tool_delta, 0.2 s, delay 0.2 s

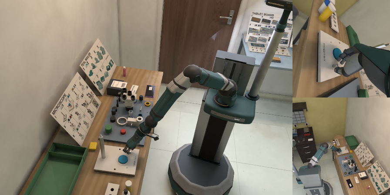R -51 1266 952, -20 97 14, -75 -6 -65, 21, tips 15 29 124, 24 65 125, 7 65 125. Base. Camera 1321, 2 66 75, 100 -4 0

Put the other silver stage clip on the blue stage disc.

R497500487500500500506t500497500i500503500m500504500 B500500500
